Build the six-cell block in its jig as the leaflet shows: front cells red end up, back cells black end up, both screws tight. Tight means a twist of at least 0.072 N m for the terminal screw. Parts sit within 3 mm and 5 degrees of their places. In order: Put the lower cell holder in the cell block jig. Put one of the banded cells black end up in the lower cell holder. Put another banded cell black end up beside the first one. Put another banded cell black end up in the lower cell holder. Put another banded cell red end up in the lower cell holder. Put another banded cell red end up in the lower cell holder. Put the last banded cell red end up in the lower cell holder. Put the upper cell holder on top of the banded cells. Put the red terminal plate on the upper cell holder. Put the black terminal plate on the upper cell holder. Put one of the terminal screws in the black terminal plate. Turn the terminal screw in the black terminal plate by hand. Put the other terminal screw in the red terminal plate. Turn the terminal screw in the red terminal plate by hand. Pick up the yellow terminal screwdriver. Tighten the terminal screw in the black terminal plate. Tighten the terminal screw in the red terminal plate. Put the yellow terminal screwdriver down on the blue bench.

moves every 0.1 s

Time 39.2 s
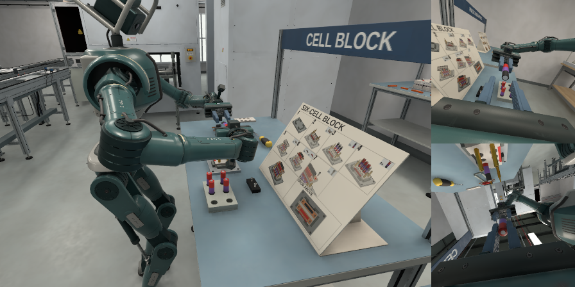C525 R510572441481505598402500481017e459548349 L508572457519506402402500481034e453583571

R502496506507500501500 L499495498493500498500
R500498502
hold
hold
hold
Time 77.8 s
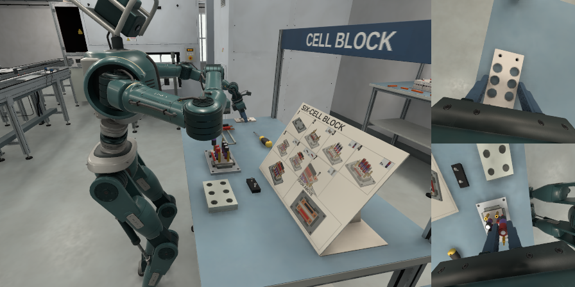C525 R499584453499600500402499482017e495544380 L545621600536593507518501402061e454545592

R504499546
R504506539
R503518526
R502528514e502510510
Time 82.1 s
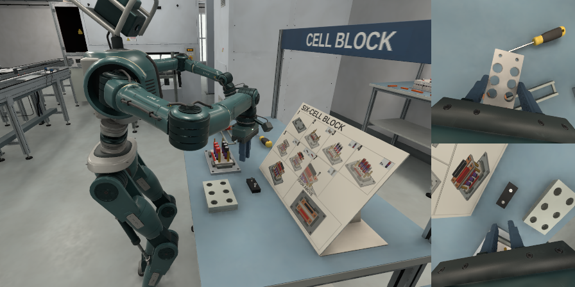C525 R527601430499600500449500414022e485546367 L532602551535592486462501408061e449534596

R523518465500478500500 L485492449500517501500
R518516472499484500500 L485492449500517501500
R512513481499489499500 L485493449500517500500
R506508491500494499500 L484493449500517500500e517494486
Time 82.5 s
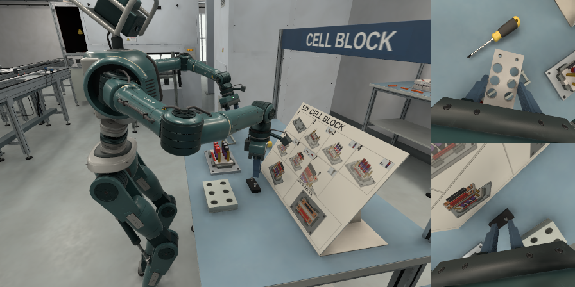C525 R535608418499600500472500404022e482547364 L525599528530593478439501421061e456533592

R502504497 L484492449500517500500e519494483
L484492449499517500500e520494480
L484493450499517500500e519497480
L483494450500517500500e521498476
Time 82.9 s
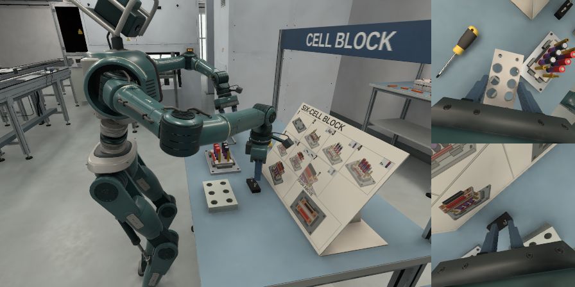C525 R535609417499600500474500404022e482548364 L519596508525593471423501436061e464531583

L483496450500517500500
L484497449500518500500
L484498450499518500500
L485499452499516500500
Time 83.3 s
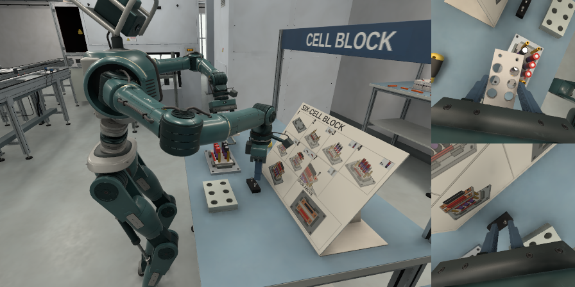C525 R535609417499600500474500404022e482547364 L512594485516593466409501460061e474531570

L486500455500515500500
L488502464500512500500
L493505476500508500500
L497506488499505500500
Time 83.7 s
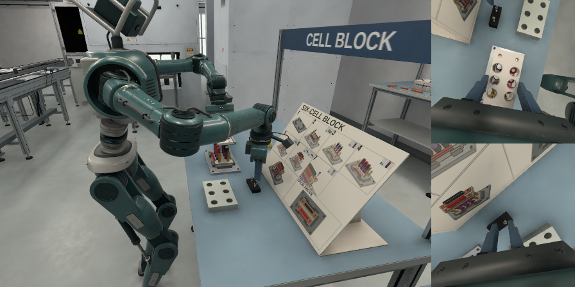C525 R535609417499600500474500404022e482547364 L507595467508593464402501480061e480533558

L498507496
L499506500
L500504500
hold
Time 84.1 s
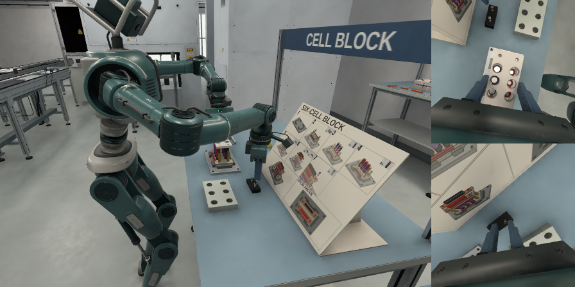C525 R535609417499600500474500404022e482547364 L506598466507593463402501482061e480535557

hold
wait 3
R499504499 L500500501
R498508498 L500501502
R498513498 L500503502
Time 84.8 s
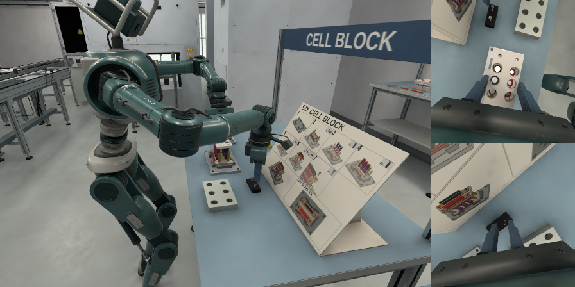C525 R535611417499600500474500404022e482548363 L506598466508593463402501482061e480535558

R499516498 L500505502
R500514499 L500507501
R500509500 L499508500
R500504500 L499508501e501500498
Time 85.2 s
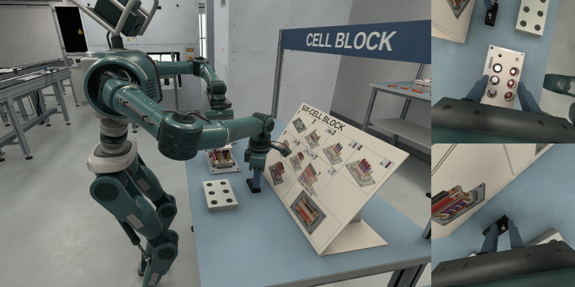C525 R535616416499600500474500404022e481550364 L506601466508593463402501482061e480536558

L500508501
L500506500
L500504500
hold
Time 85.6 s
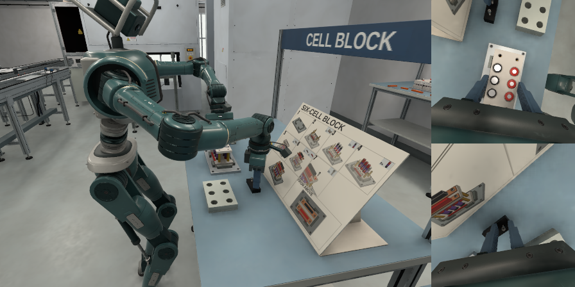C525 R535616416499600500474500404022e481550364 L506603466508593463402501482061e480537558

hold
R500500500500500500478
hold
hold
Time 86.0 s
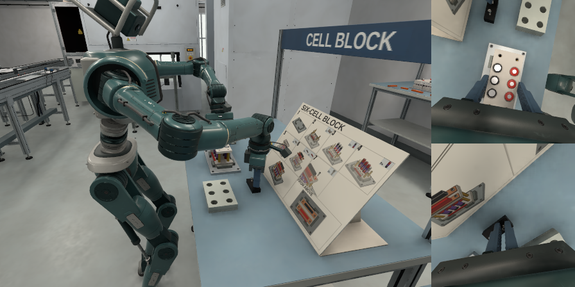C525 R535616416499600500474500404009e481550364 L506603466508593463402501482061e480537557

hold
hold
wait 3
L500500500500500500515
hold
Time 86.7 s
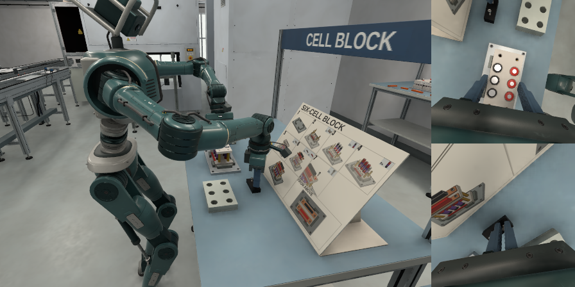C525 R535616416499600500474500404008e481550364 L506603466508593463402501482069e480537557

hold
hold
L500498500
L500494500
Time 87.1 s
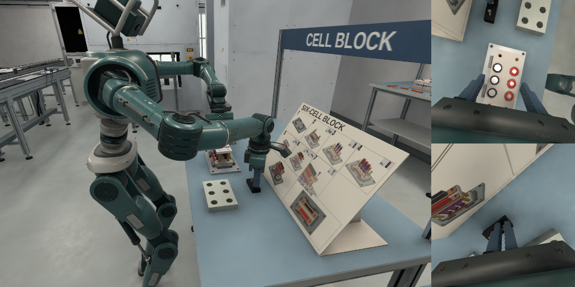C525 R535616416499600500474500404008e481550364 L506603466508593463402501482076e480537557

L500488501
L499481502500501500500
L500479508501504499460
L501481518503509498460
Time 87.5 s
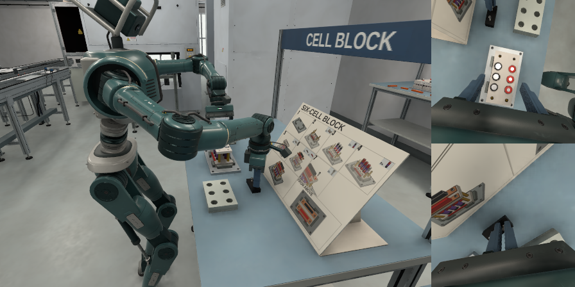C525 R535616416499600500474500404008e481550364 L506596468507593463401502484076e479533559

L501487530504516498460
L502494541505522497461
L502501549505525497500
L502505551506526496500
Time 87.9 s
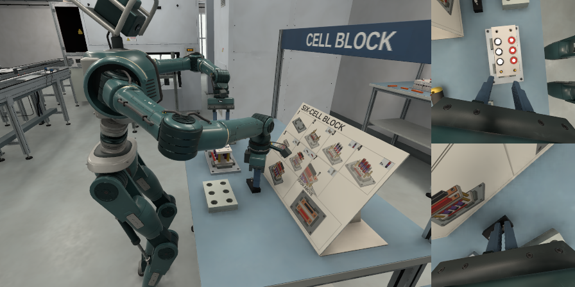C525 R535616416499600500474500404008e481550364 L507593487500595469402507519035e474532570

L502508551506527496500
L503509551507527496500
L504509551507527496500
L504508550506527496500e485498518
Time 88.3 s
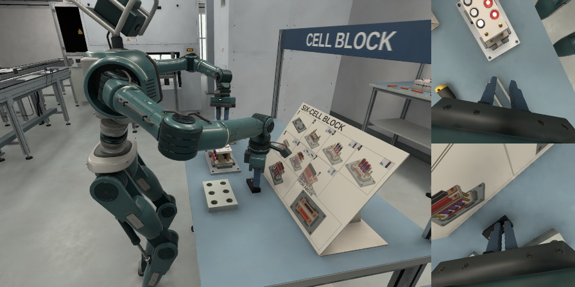C525 R535616416499600500474500404008e481550364 L507597509496598479419509557028e467533581

L504508550506527496500
L504508551507527496500
L504509551507527496500
L505509551506527495500
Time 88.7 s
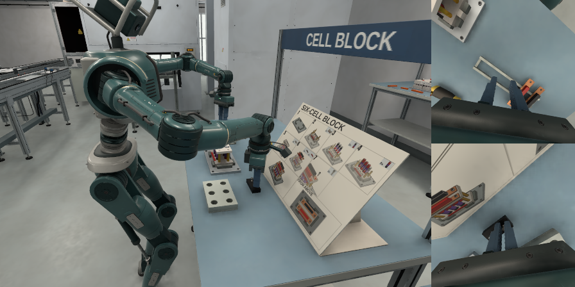C525 R535616416499600500474500404008e481550364 L509600532496599490449506586028e459533589

L505509548506526496500
L504509544506523497500
L503509535505519497500
L502508523503513498500
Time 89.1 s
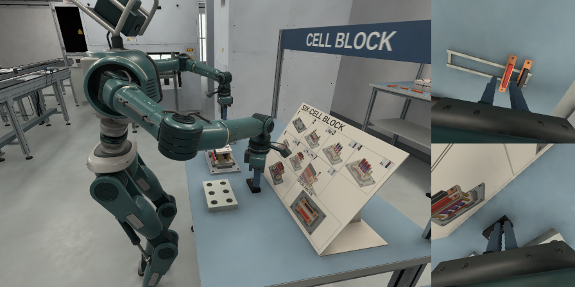C525 R535616416499600500474500404008e481550364 L510604549499600498479501598028e452534595

L501507512502507499500
L500505504
hold
hold
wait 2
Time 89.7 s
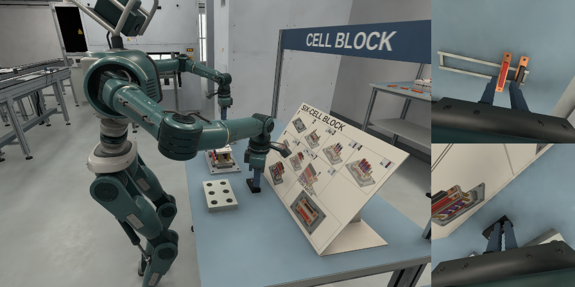C525 R535616416499600500474500404008e481550364 L510606551500600500482500598028e451535595

hold
hold
L501505500
L501510501
L501517501e502503499
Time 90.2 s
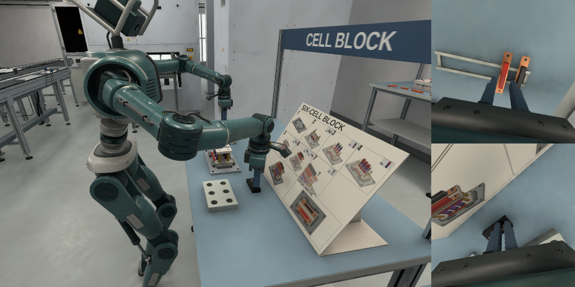C525 R535616416499600500474500404008e481550364 L510609551500600500482500598028e451536595

L501522501
L501521500
L500518499
L500511500
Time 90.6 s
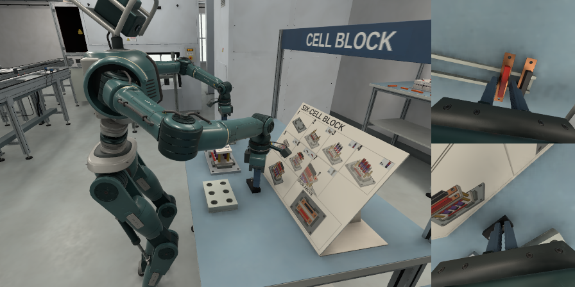C525 R535616416499600500474500404008e481550364 L510618551500600500482500598028e453539594

L500506500
hold
hold
L500499500500500500472
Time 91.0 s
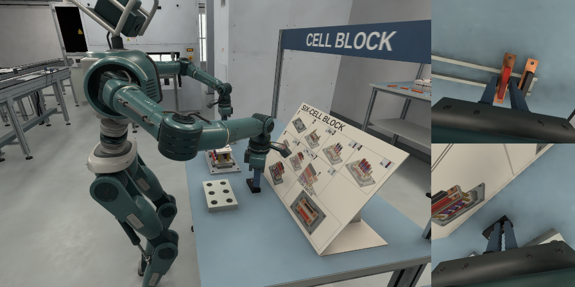C525 R535616416499600500474500404008e481550364 L510618551500600500482500598028e453540594

hold
hold
hold
hold
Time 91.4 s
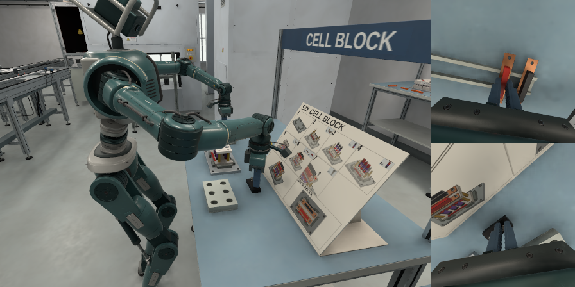C525 R535616416499600500474500404008e481550364 L510618551500600500482500598011e453539594

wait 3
L500497500
L500493500
L500487499500499500500
L499482497500498500500
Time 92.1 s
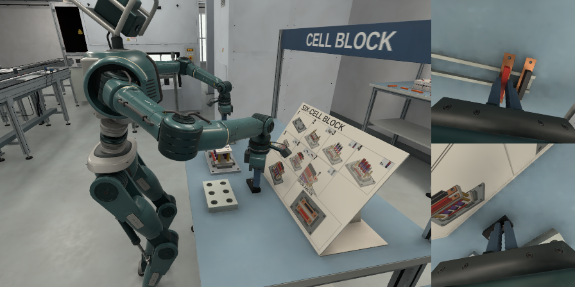C525 R535616416499600500474500404008e481550364 L510616551500600500482500598011e452538594

L498480488500493500500
L497479477500488500500
L495481464500482500500
L494483455500477500500
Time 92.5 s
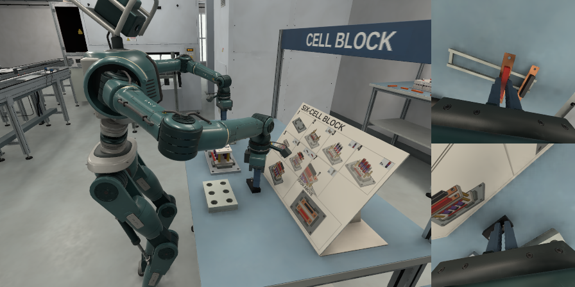C525 R535616416499600500474500404008e481550364 L509607541500600500465500594011e455535592

L494484450500475500500e524491478
L495484450499474500500e524490476
L495485451499474500500
L494485451500474500500
